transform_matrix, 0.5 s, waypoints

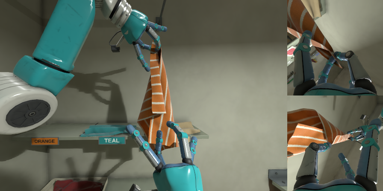R 406 -36 1241, 75 12 65, -53 -47 71, 30, tips 0 -22 123, 94 0 111, 0 21 123, -96 0 109. L 505 -21 1485, 60 -69 -40, 78 61 12, 0, tips 0 5 121, 75 0 122, 0 -3 119, -83 0 119. Base. Head 3 2. Camera 167 5 1339, 100 5 -4, 5 -100 0
right matrix: -0.389 -0.531 0.753 0.406 0.876 -0.467 0.124 -0.036 0.286 0.707 0.647 1.241; gripper: 0.030; thumb: 0.000 -0.022 0.123; index: 0.094 0.000 0.111; middle: 0.000 0.021 0.123; ring: -0.096 0.000 0.109
left matrix: -0.166 0.785 0.597 0.505 0.386 0.609 -0.693 -0.021 -0.907 0.115 -0.404 1.485; gripper: 0.000; thumb: 0.000 0.005 0.121; index: 0.075 0.000 0.122; middle: 0.000 -0.003 0.119; ring: -0.083 0.000 0.119
base: 0.000 0.000 0.000
head: 0.053 0.036

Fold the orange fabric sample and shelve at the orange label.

right matrix: -0.389 -0.531 0.753 0.406 0.876 -0.467 0.124 -0.036 0.286 0.707 0.646 1.241; index: 0.097 0.000 0.108; middle: 0.000 0.022 0.123
left matrix: -0.166 0.785 0.596 0.505 0.387 0.608 -0.693 -0.020 -0.907 0.115 -0.405 1.485; thumb: 0.000 -0.017 0.102; index: 0.076 0.000 0.122; middle: 0.000 0.025 0.092; ring: -0.084 0.000 0.117
base: -0.001 0.000 0.000
head: 0.052 0.038
